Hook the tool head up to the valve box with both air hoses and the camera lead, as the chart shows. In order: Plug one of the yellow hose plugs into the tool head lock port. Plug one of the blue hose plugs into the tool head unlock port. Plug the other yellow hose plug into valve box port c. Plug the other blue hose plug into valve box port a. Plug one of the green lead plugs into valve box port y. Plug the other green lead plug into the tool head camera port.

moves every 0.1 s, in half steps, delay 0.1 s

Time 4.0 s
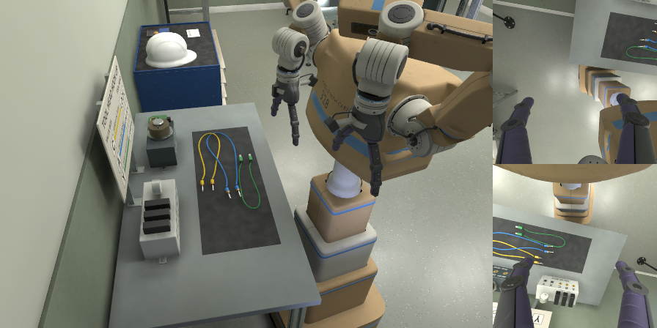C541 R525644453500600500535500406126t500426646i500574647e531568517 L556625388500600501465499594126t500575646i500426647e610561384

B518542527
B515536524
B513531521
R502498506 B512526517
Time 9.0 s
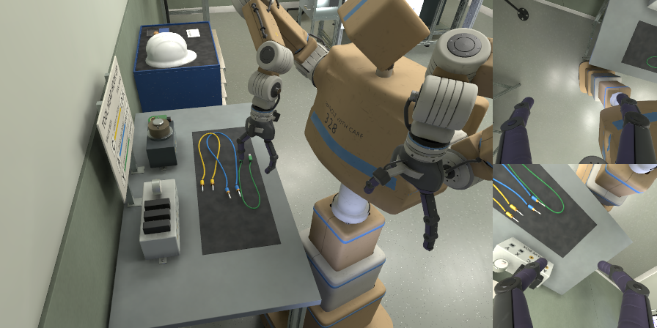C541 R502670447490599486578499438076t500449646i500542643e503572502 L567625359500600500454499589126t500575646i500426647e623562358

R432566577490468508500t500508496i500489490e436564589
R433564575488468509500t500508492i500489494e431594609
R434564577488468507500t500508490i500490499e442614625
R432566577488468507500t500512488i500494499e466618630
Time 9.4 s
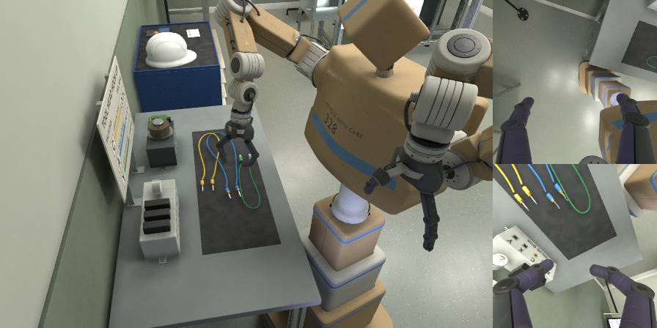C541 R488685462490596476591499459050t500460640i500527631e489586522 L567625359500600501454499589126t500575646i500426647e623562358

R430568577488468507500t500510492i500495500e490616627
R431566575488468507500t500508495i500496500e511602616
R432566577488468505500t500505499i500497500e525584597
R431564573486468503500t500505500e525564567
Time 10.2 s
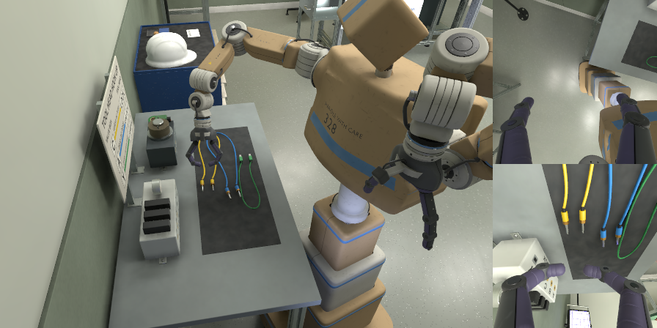C541 R459715493503590456600499504023t500479630i500518630e490622559 L567624359500600500454500589126t500575646i500426647e623562358

R477586525496488502500t500501501i500502501e487552471
R490568508t500500501
R498548500i500503501
R504528496
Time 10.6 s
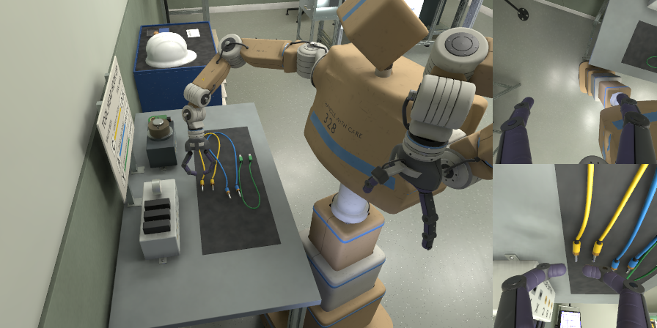C541 R454732499507588454599499512022t500480630i500518630e488632554 L567625359500600500454500589126t500575646i500426647e623562358

R504516496
R502508496
hold
R502500498
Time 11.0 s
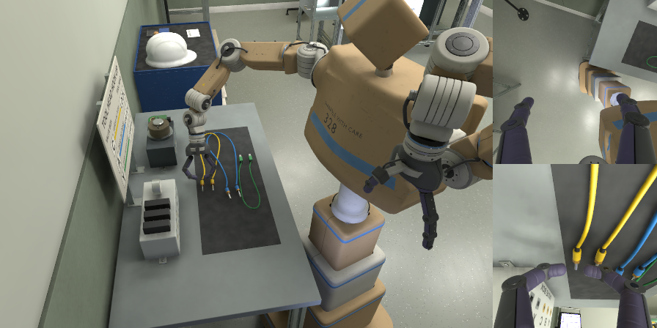C541 R454736498506588454599500512023t500480630i500519631e487635552 L567624359500600500454500589126t500575646i500426647e623562358

R504498500
hold
hold
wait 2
R502494498
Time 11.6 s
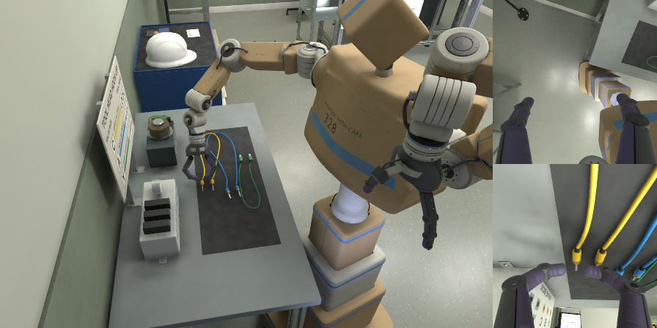C541 R454736498506588454599500512023t500480630i500519631e487635552 L567625359500600500454500589126t500575646i500426647e623562358

R504494498
R504494498
hold
hold
hold
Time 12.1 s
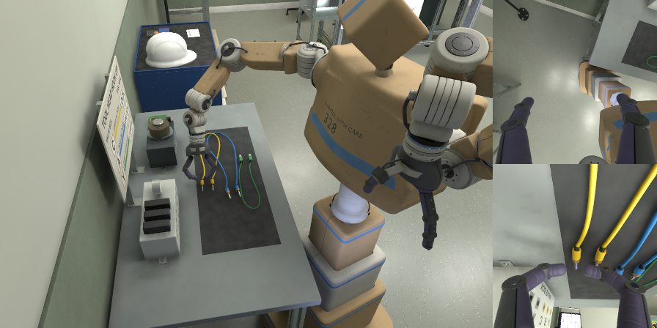C541 R454735498506588454599500512023t500480630i500519631e487635553 L567625359500600500454500589126t500575646i500426647e623562358

R506506500498498500500
R506516500
R498518498500502500500
R490514498500508502500
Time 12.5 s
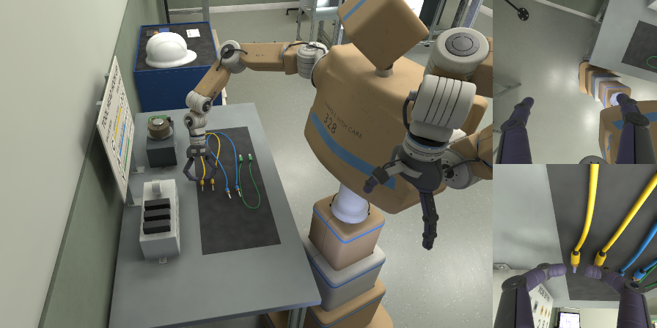C541 R454738498506588453599500513023t500480630i500519631e487636552 L567625359500600500454500589126t500575646i500426647e623562358

R484512499500514502500
R482510501500516500500
R484508501500512500500
R490506500500508500500
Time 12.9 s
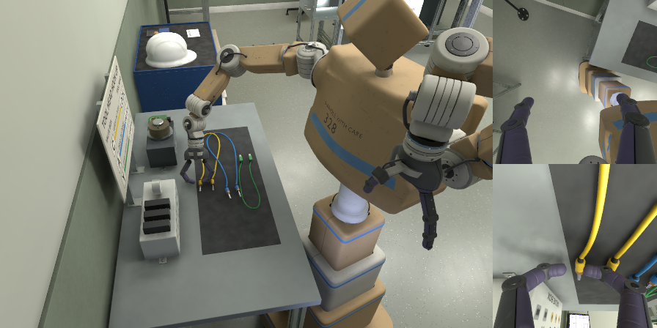C541 R450741498502588453600500503023t500480630i500520631e487639550 L567625359500600500454500589126t500575646i500426647e623562358

R496504500500506502500
R496502500500504502500
hold
hold
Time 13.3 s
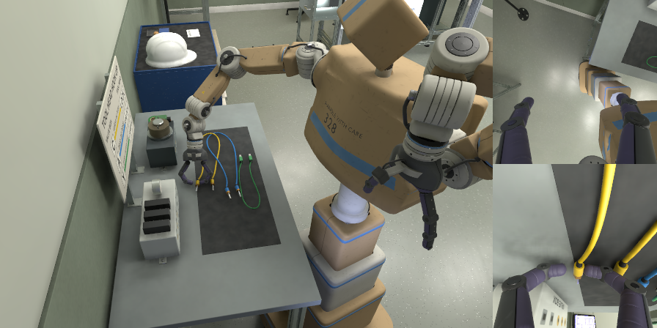C541 R448743498500588453600500500023t500480630i500520630e487641550 L567625359500600500454500589126t500575646i500426647e623562358

hold
hold
Rt500506500i500495500
hold
Ri500501500
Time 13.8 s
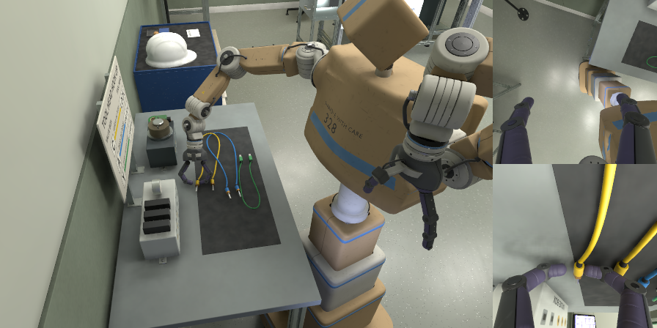C541 R448743498500588453600500500021t500481630i500519630e487641549 L567625359500600500454500589126t500575646i500426647e623562358

Rt500503500i500502500
Rt500502500
Rt500503500
Rt500503500
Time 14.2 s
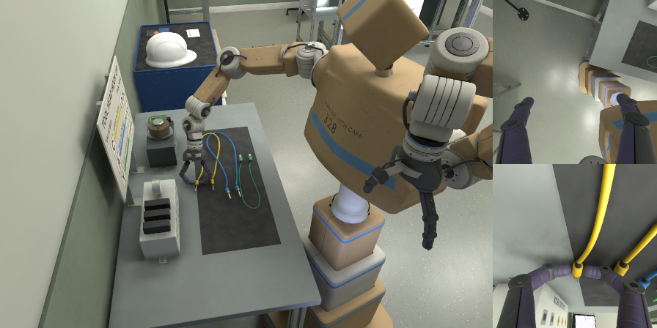C541 R448743498500588453600500500015t500487630i500518630e487641549 L567625359500600500454500589126t500575646i500426647e623562358

Rt500503500
Rt500503500
Rt500498500
Rt500503497i500491496
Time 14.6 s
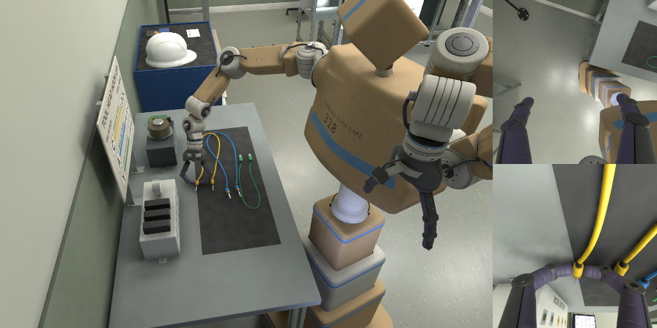C541 R448743498500588453600500500012t500490630i500519630e487641549 L567625359500600500454500589126t500575646i500426647e623562358

Rt500506495i500486494
R504490500
R504476500t500507496i500489495
R502456500t500508496i500489495
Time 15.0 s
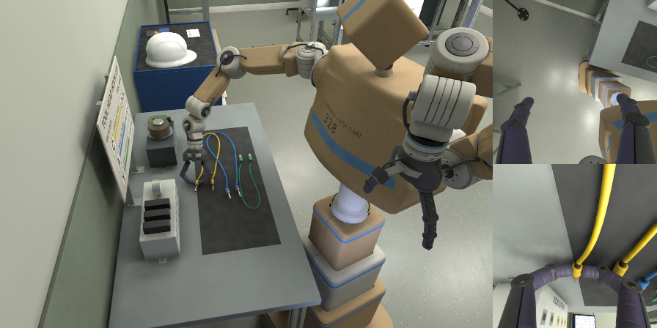C541 R449742498500588453600500500008t500490629i500515629e487640550 L567625359500600500454500589126t500575646i500426647e623562358

R502432500t500508495i500488494
R501416512500510500500t500509494i500486493
R500410536500528500500t500511493i500483491 L504498500
R499424562500544498500t500512492i500481489
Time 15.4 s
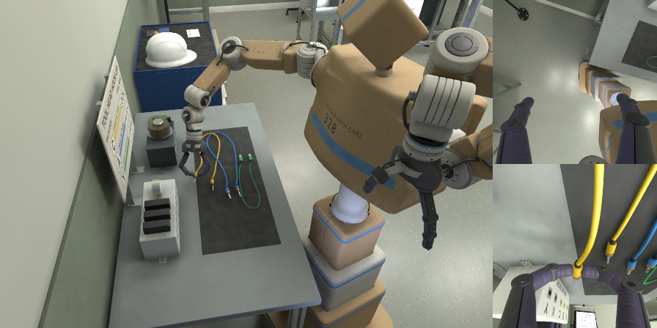C541 R448730499498588453600501497008t500491629i500515629e489633556 L567625359500600500454500589126t500575646i500426647e623562358

R498458582500558498500t500514490i500479487
R498486590500564498500t500516489i500476485
R496496590500566500500t500516488i500476484
R496498590500566500500i500475483
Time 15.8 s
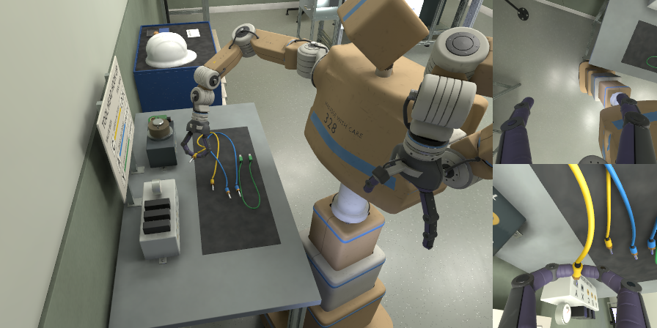C541 R447720515480588457591500458008t500491629i500515629e501629572 L567624359500600500454500589126t500575646i500426647e623562358

R496496590500566500500t500516488
R496496590500568500500
R496496588500568500500
R492504586500566500500
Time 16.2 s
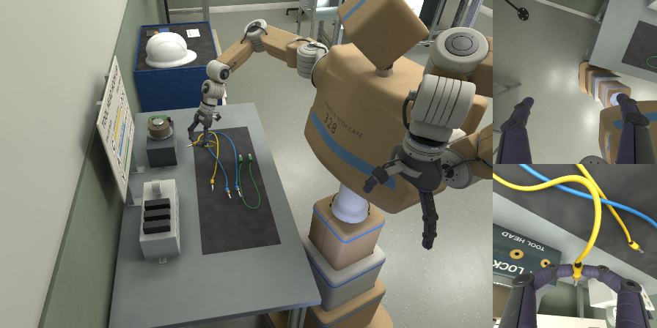C541 R445720535463588471560500420007t500491629i500515629e511628580 L567624359500600500454500589126t500575646i500426647e623562358

R486518581500562500500
R479530561502548500500
R479538531502526500500
R482534509502510502500
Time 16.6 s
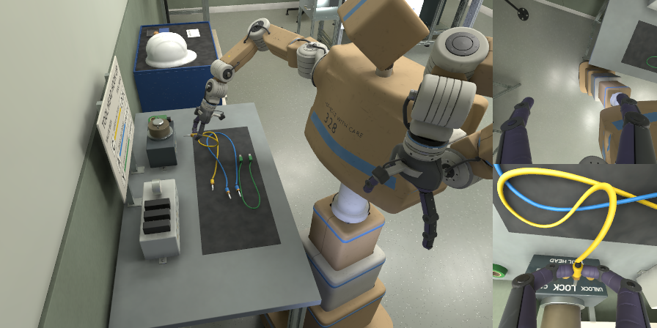C541 R442724552455588490521499402007t500491629i500515629e513628581 L567624359500600500454500589126t500575646i500426647e622562358

R488524501
R496512498
R498506498
hold
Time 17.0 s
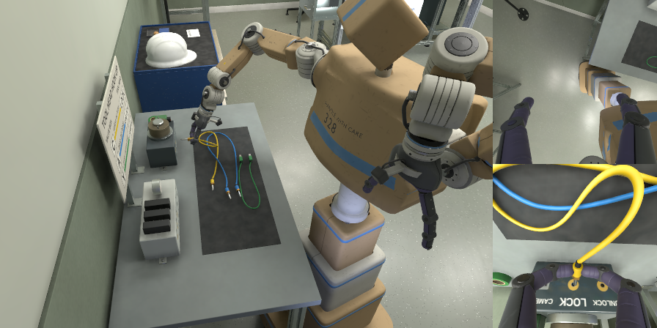C541 R438730553454588492516500401007t500491629i500515629e508631578 L567624359500600500454500589126t500575646i500426647e623562358

hold
hold
hold
R490498500500496494500
R478498499501494488500
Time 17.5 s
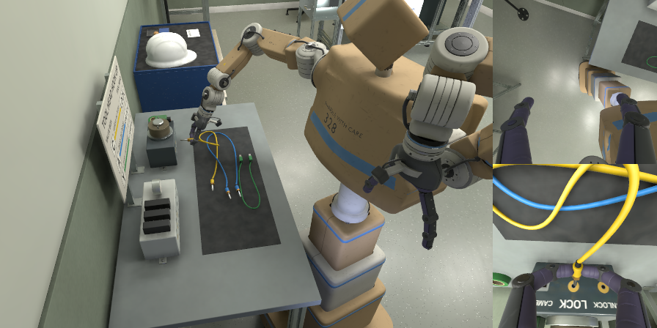C541 R438731553454588493516500401007t500491629i500515629e508631577 L567624359500600500454500589126t500575646i500426647e623562358

R470496497501496488500
R468496496502498494500
R470496495502498498500
R474494493
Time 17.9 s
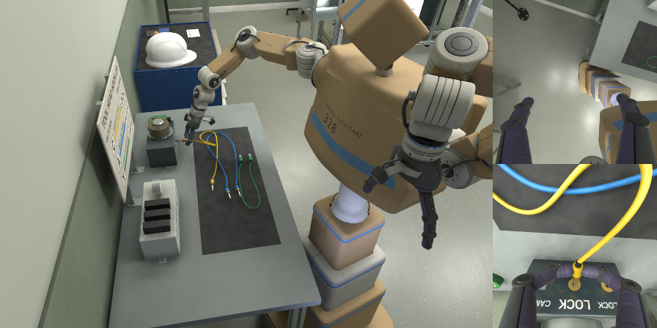C541 R432731553460591492519499402007t500491629i500515629e502632572 L567625359500600500454500589126t500575646i500426647e623562358

R478494493
R474492493
R476494493
R472492491
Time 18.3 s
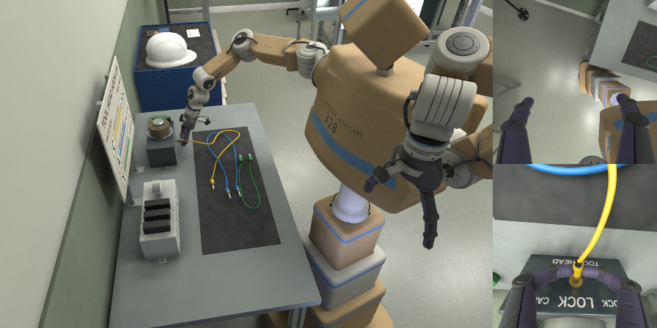C541 R428732553462592492520500402007t500492629i500515629e498633569 L567624359500600500455500589126t500575646i500426647e622562358

R468492492
R470494491
R480494493
R482492493
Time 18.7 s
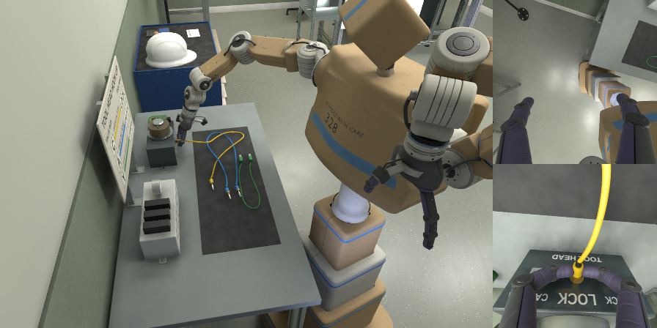C541 R425732552462592492520500402007t500492628i500516629e496634566 L567624359500600500455500589126t500575646i500426647e622562358

hold
hold
R488492495
R494492494
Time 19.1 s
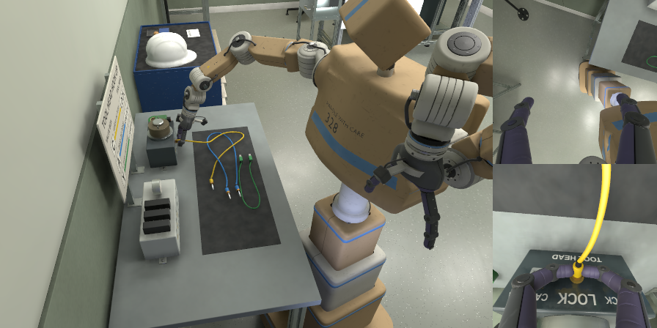C541 R425732552462592492520500402007t500492628i500516629e496634566 L567624359500600500455500589126t500575646i500426647e622562358

R500492496
R506494498
R506494498
hold
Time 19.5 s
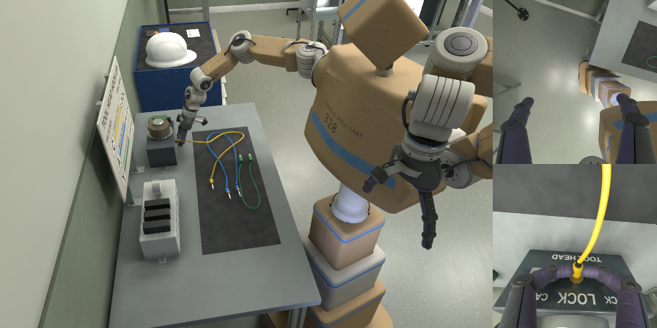C541 R425732552461592492520500402007t500491629i500515629e497634567 L567624359500600500454500589126t500575646i500426647e622562358

hold
hold
hold
hold
hold
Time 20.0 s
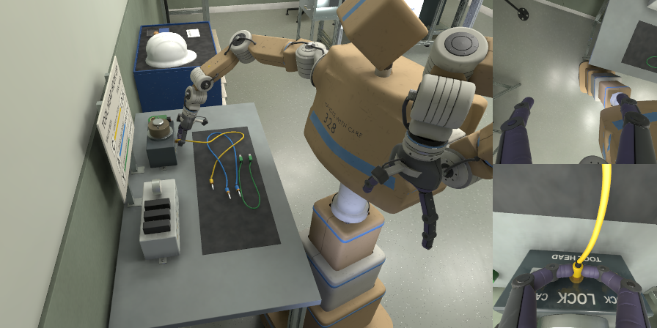C541 R425732552461592492520500402007t500491629i500515629e497634568 L567624359500600500454500589126t500575646i500426647e623562358

hold
hold
R506494498500500500500
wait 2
R504494498t500509494i500486493
R502494498t500500499i500499500
Rt500498500i500502500
R502494500t500496500i500504500
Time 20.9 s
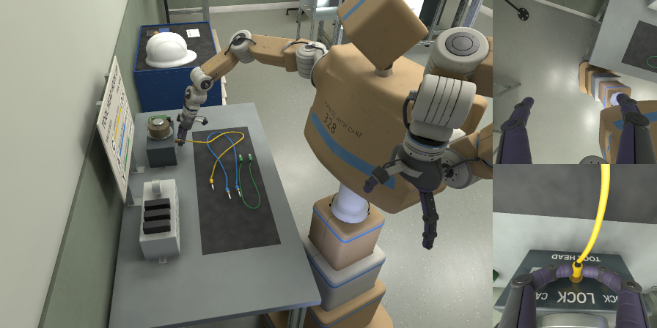C541 R426731552461592492519500402009t500490630i500516630e497634568 L567624359500600500454500589126t500575646i500426647e623562358

R502486500t500491500i500506500
R508472502t500490500i500506500
R524454503t500494500i500501500
R542442500500496500500
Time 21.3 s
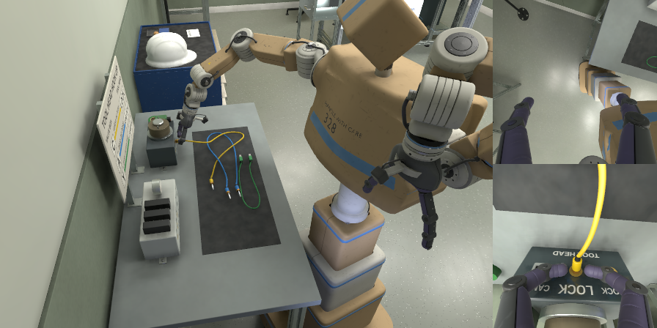C541 R426728552461592492520500402025t500480630i500522630e498632569 L567625359500600500454500589126t500575646i500426647e623562358

R559448477500478500500
R572462449500458500500i500499501
R569478429498446502500
R566490417498438502500
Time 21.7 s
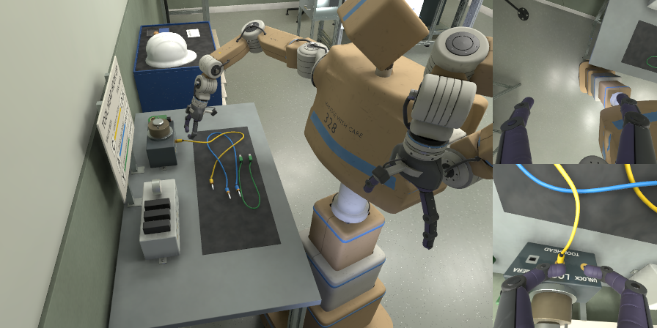C541 R439718545462591484539500408024t500480630i500520630e508628578 L567624359500600500454500589126t500575646i500426647e623562358

R562498413498436502500
R560498415496436502500
R564498413496436500500
R564496413496436500500
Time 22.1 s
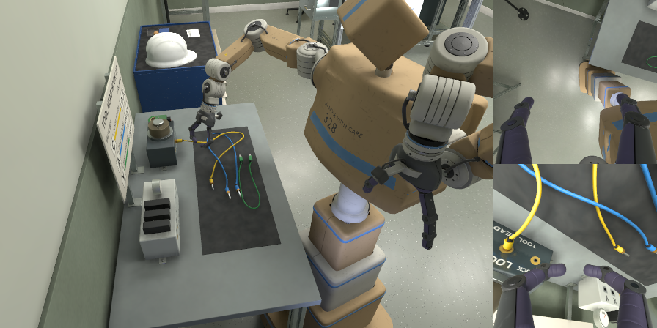C541 R451718527471590468576501435024t500480630i500520631e510628579 L567625359500600500454500589126t500575646i500426647e622562358

R562496413496436500500
R562498413496436500500
R562498413496438500500e458500468
R560498415498438500500e454500458
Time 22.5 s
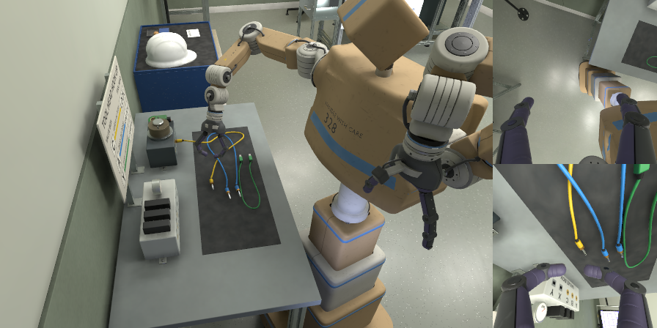C541 R465718508489589456597500476024t500480630i500520631e505629576 L567624359500600500454500589126t500575646i500426647e622562358

R558504413498436500500e443502445
R556520419496442500500
R541544438496458500500
R528564465498476498500
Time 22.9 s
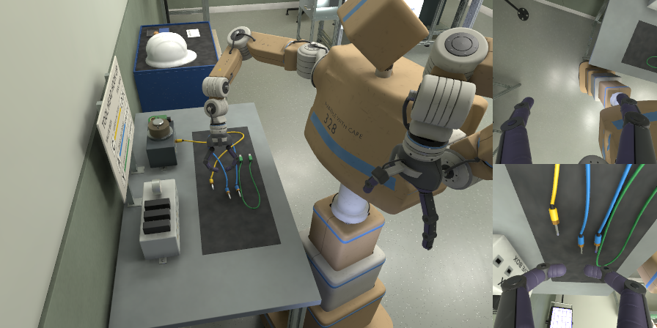C541 R477722490509588454598500520024t500480630i500520631e495630566 L567625359500600500455500589126t500575646i500426647e622562358

R513560487500490500500
R506544498
R502528500
R500516502
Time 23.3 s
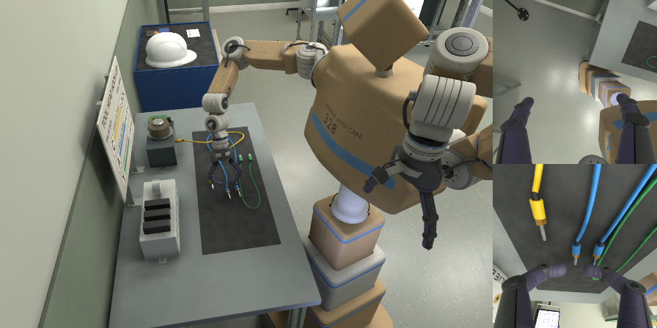C541 R479734487513588455596500527024t500480630i500520631e490636558 L567624359500600500454500589126t500575646i500426647e623562358

R502508500
R502502500
R502498500500500500500
hold
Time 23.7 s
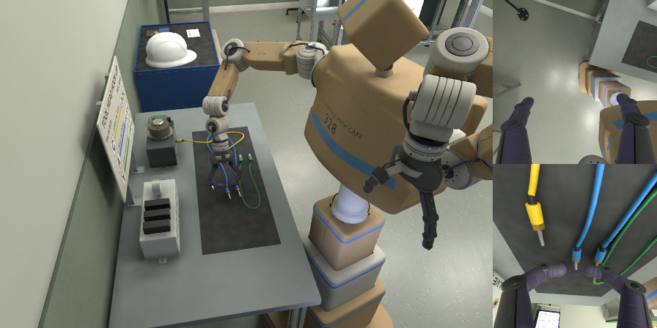C541 R479736487513588455596500527024t500480630i500520631e490637557 L567624359500600500454500589126t500575646i500426647e623562358

hold
R504508502
R504516504
R498516502500502500500
R488514499500508502500
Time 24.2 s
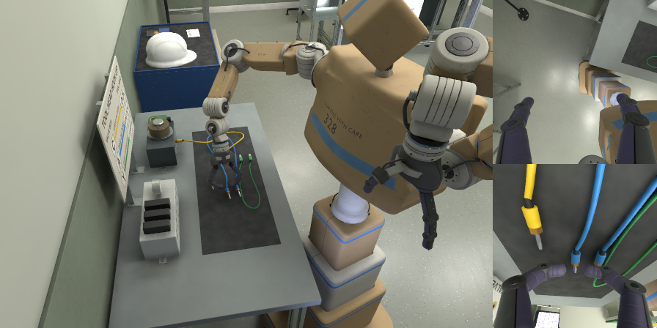C541 R479738488513588455596500527024t500480630i500520631e490638557 L567624359500600500454500589126t500575646i500426647e623562358

R482512497500514502500
R480512499500516500500
R484510499500514500500
R490506498500510500500
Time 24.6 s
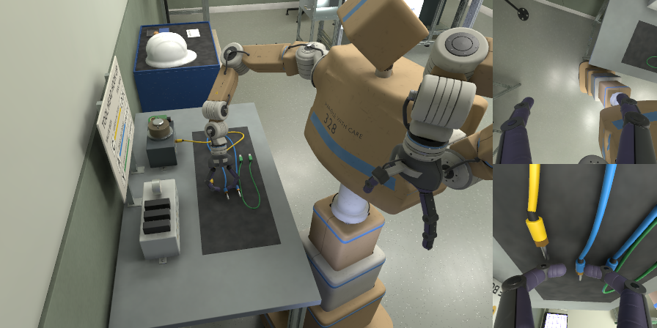C541 R475741488509588454598500519024t500480630i500520631e490640555 L567624359500600500454500589126t500575646i500426647e623562358

R494502498
R496502500500504502500
hold
Ri500499500
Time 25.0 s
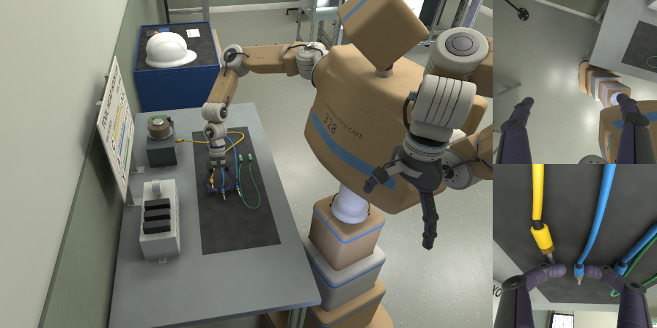C541 R473743487506588453599500514024t500480630i500520631e490641555 L567624359500600500454500589126t500575646i500426647e623562358

R502498500500500500500
hold
hold
hold
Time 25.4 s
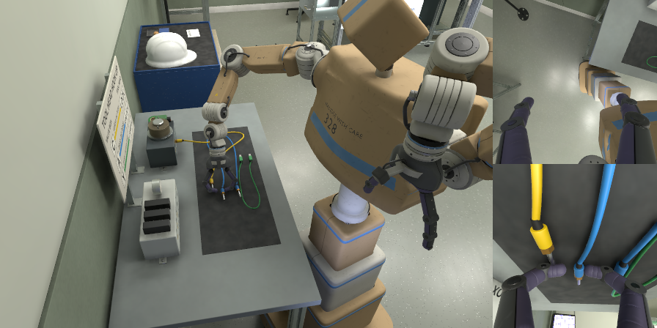C541 R473743487506588453599500513024t500480630i500520630e490641555 L567625359500600500454500589126t500575646i500426647e623562358

hold
Ri500498500
hold
hold
hold
